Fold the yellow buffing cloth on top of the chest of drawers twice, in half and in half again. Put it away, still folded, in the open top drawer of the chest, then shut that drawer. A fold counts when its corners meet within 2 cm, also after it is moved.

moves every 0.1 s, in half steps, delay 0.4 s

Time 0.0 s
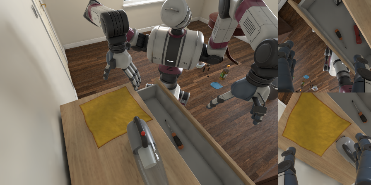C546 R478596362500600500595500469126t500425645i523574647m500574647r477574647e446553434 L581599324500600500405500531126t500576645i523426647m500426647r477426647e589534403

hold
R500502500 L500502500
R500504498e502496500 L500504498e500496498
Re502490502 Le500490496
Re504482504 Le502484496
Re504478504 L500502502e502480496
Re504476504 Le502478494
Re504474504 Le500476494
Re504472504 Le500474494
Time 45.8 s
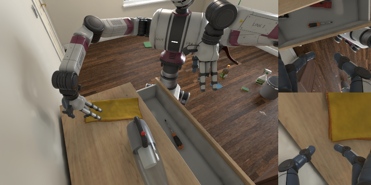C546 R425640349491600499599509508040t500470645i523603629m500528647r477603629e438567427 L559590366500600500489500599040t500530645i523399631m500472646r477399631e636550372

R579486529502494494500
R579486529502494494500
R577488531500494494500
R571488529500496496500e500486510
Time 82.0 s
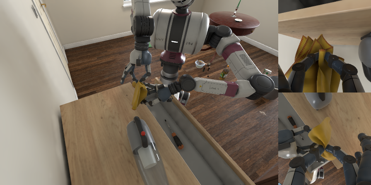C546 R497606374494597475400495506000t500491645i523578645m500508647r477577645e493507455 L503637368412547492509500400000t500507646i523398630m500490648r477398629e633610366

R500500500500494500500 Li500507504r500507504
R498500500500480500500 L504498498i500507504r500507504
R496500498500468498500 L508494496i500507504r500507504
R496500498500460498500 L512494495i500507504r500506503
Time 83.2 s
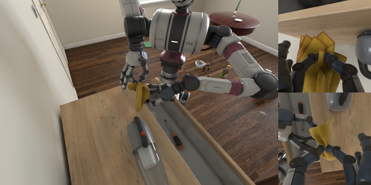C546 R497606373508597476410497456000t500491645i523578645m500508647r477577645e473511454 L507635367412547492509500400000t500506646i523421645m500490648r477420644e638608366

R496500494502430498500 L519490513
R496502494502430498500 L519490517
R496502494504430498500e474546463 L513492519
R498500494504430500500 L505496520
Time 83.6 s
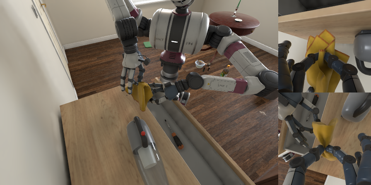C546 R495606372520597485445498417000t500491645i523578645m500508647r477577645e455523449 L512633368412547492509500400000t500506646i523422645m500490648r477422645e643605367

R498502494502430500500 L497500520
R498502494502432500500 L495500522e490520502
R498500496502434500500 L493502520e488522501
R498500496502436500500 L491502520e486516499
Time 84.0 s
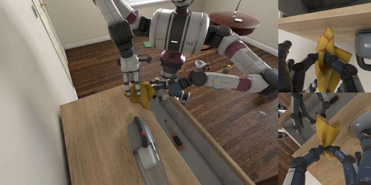C546 R495606371526597499494501400000t500491645i523578645m500508647r477577645e449532442 L515631372412547492510500400000t500506646i523423645m500490648r477422645e645605368

R498502494502440502500 L489500520e484510497
R498502496502442502500 L489500518500498500500e484510497
R500500496502446502500 L489500514
R500500496502450502500 L487500513
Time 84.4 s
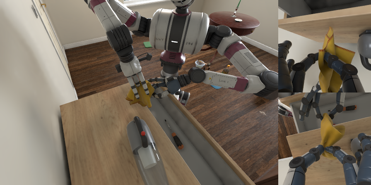C546 R494607370523597512537502407000t500491645i523578645m500508647r477577645e450536436 L514631376412547492510500400000t500506646i523423645m500490648r477422645e644608368

R500502496502456502500 L490500512
R500502498500462502500 L490500510
R500500498500472502500e504510490 L492502508
R500500500500486500500
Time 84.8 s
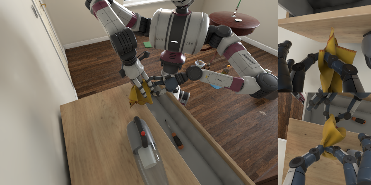C546 R494607370514597522575504434000t500491645i523578645m500508647r477577645e454540428 L512631380412547491510500401000t500506646i523423645m500490648r477422645e640611368

R500500500500496500500
hold
hold
hold
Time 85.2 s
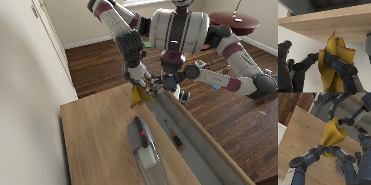C546 R494607369507597525589505454000t500491645i523578645m500508647r477577645e456542426 L510631381412547491510500401000t500506646i523423645m500490648r477422645e638612367

L500500500
hold
hold
hold
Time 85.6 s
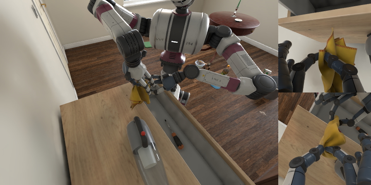C546 R494607369507597525590505456000t500491645i523578645m500508647r477577645e455542426 L510631382412547491510500401000t500506646i523423645m500490648r477422645e638612367

hold
hold
hold
hold
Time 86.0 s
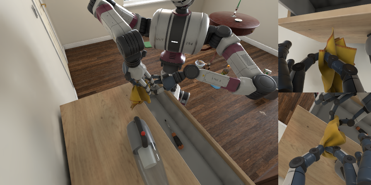C546 R494607369507597525589505456000t500491645i523578645m500508647r477577645e455542426 L510631382412547491510500401000t500506646i523423645m500490648r477422645e638612367

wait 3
Lt500473482i500498500m500540472r500499500
Lt500486490i500490495m500526484r500490495
Lt500505497i500486492m500503496r500486492
Lt500515499i500486492m500490499r500482489
Lt500516500i500487491m500488500r500486491
Li500488491r500490492
Lt500505501m500495501r500494495
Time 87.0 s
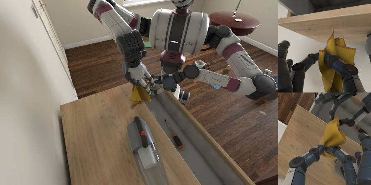C546 R494607369507597525589505456000t500491645i523578645m500508647r477577645e455542426 L510631382412547491510500401000t500508645i523414641m500491646r477415641e638612367

Lt500501500m500499500
Lr500496496
Lr500498498
hold
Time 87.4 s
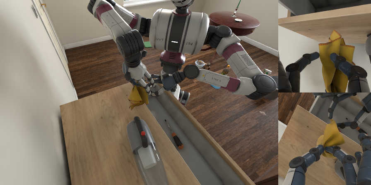C546 R494607369507597525589505456000t500491645i523578645m500508647r477577645e455542426 L510631382412547491510500401024t500522645i523400632m500480646r477401632e638612367

Lr500497497
Lr500497497
hold
L506498500
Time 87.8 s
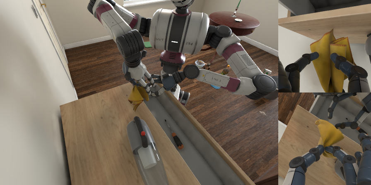C546 R494607369507597525589505456000t500491645i523578645m500508647r477577645e455542426 L510631382412547491510500401024t500522645i523397629m500480646r477399631e638612367

L520496501
R500500500 L532494499
L538492496500502500500
L542492490498508496500
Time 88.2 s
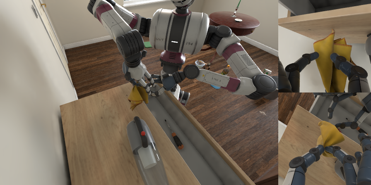C546 R494607369507597525589505456000t500491645i523578645m500508647r477577645e455542426 L510631382412547491510500401024t500522645i523397629m500480646r477399631e638612367

L547496480500514492500
R502500500500496500500 L553498470500520490500e555436516
R510500504500486500500 L560498458501526486500e553436518
R516500507500476500500 L562498453499530484500e545458520
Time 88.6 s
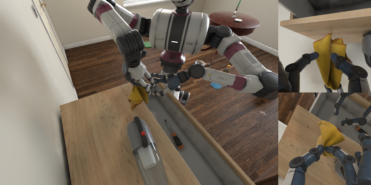C546 R494607369507597525589505456000t500491645i523578645m500508647r477577645e455542426 L517630381412547492509500400024t500522645i523397629m500480646r477399631e644609369

R522500507502468500500 L564498449499532484500e533480517
R526498509502462500500 L566498451499534484500e521494513
R528500509500460500500 L556498460499530486500
R526498509500460500500 L539498472498522490500
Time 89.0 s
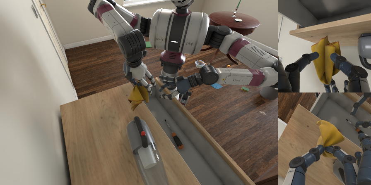C546 R495607370505597525592505462000t500491645i523578645m500508647r477577645e456542426 L529630374417555505493499400024t500522645i523397629m500480646r477399631e656596372

R524500511500464500500 L521500485498512494500
R520500509500470500500
R514500505500482500500
hold
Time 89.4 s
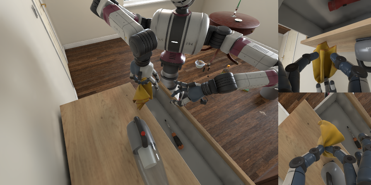C546 R501607372497596526600505492000t500491645i523578645m500508647r477577645e460542423 L542629364426563523470500404024t500522645i523397629m500480646r477399631e661594375

hold
hold
hold
hold
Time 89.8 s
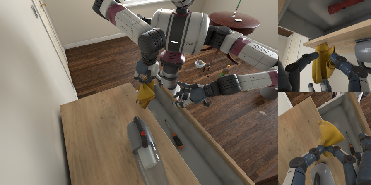C546 R504607373493596525600506507000t500491645i523578645m500508647r477577645e462541422 L543629363427564524469500405024t500522645i523397629m500480646r477399631e661594375

hold
hold
hold
hold
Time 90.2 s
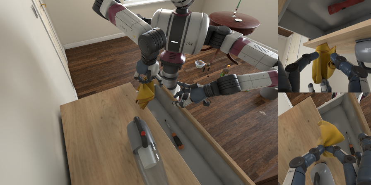C546 R504607373493596526600506507000t500491645i523578645m500508647r477577645e462541422 L543629364427564524469500405024t500522645i523397629m500480646r477399631e661594375

hold
hold
hold
hold
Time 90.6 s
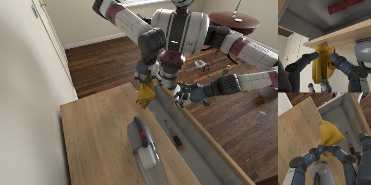C546 R504607373493596526600505507000t500491645i523578645m500508647r477577645e462541422 L543629364427564524469500405024t500522645i523397629m500480646r477399631e661594375

hold
hold
hold
hold
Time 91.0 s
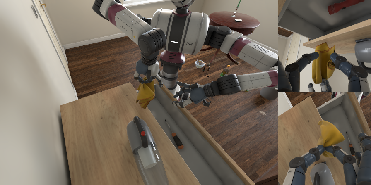C546 R504607373493596526600505507000t500491645i523578645m500508647r477577645e462541422 L543629364427564524469500405024t500522645i523397629m500480646r477399631e661594375

hold
hold
hold
hold
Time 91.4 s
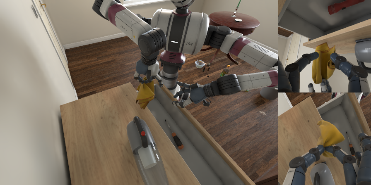C546 R504607373493596526600505507000t500491645i523578645m500508647r477577645e462541422 L543629364427564524469500405024t500522645i523397629m500480646r477399631e661594375

R484508499500500498500
R466516497500500496500
R454520496500500494500
R450522496500500492500
